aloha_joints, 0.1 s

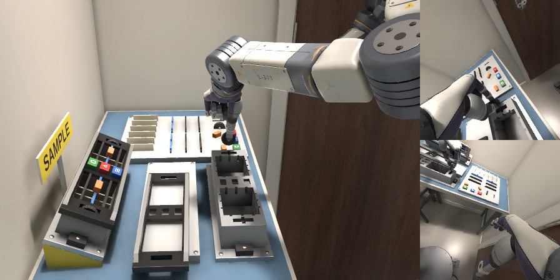R joints 15 12 -49 126 22 -94 21, 331 44 138, -20 3 -98, 71 69 -13, 96, tips 15 -12 123, 21 106 124, 4 106 125, -13 107 122, -28 104 102. L joints -52 47 35 116 82 -50 -43, 306 441 90, 3 -2 -100, -87 50 -3, 0, tips 15 -37 124, 16 -55 126, 6 -45 63, -10 -43 56, -22 -42 51. Torso joints 831. Base. Camera -352 943 470, 74 -51 -44, -56 -83 1
[-0.901, 0.820, 0.616, 2.022, 1.434, -0.869, -0.752, 0.00, 0.015, -0.037, 0.124, 0.016, -0.055, 0.126, 0.006, -0.045, 0.063, -0.010, -0.043, 0.056, -0.022, -0.042, 0.051, 0.266, 0.209, -0.861, 2.199, 0.388, -1.643, 0.360, 1.00, 0.015, -0.012, 0.123, 0.021, 0.106, 0.124, 0.004, 0.106, 0.125, -0.013, 0.107, 0.122, -0.028, 0.104, 0.102, 0.831, 0.000, 0.000, 0.000]

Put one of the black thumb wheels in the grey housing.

[-0.894, 0.795, 0.611, 2.003, 1.436, -0.881, -0.791, 0.00, 0.016, -0.050, 0.119, 0.019, -0.042, 0.121, 0.006, -0.045, 0.062, -0.010, -0.044, 0.055, -0.022, -0.042, 0.051, 0.267, 0.208, -0.862, 2.200, 0.386, -1.646, 0.361, 1.00, 0.015, -0.012, 0.123, 0.021, 0.106, 0.124, 0.004, 0.106, 0.125, -0.013, 0.107, 0.122, -0.028, 0.104, 0.102, 0.830, 0.000, 0.000, 0.000]
